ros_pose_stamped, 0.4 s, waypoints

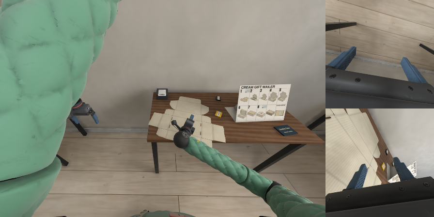R 642 -188 144, 87 -42 -26, 16 -26 95, 65. L 582 455 204, 0 0 -100, 0 100 0, 110. Base. Head 0 41. Camera 146 -2 697, 75 0 -67, 0 -100 0
right_pose: {position: {x: 0.6425, y: -0.1876, z: 0.1437}, orientation: {x: 0.703, y: 0.367, z: 0.365, w: 0.488}}
right_gripper: {position: 0.0650}
left_pose: {position: {x: 0.5817, y: 0.4549, z: 0.2038}, orientation: {x: 0.000, y: -1.000, z: -0.001, w: 0.001}}
left_gripper: {position: 0.1100}
base: {forward: 0.0000, left: 0.0000, turn_left: 0.000}
head: {pan: 0.000, tilt: 0.721}

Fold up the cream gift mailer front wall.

right_pose: {position: {x: 0.6251, y: -0.1959, z: 0.1312}, orientation: {x: 0.665, y: 0.384, z: 0.384, w: 0.513}}
right_gripper: {position: 0.0720}
left_pose: {position: {x: 0.5818, y: 0.4555, z: 0.2034}, orientation: {x: 0.000, y: -1.000, z: -0.001, w: 0.001}}
base: {forward: 0.0000, left: -0.0001, turn_left: 0.000}
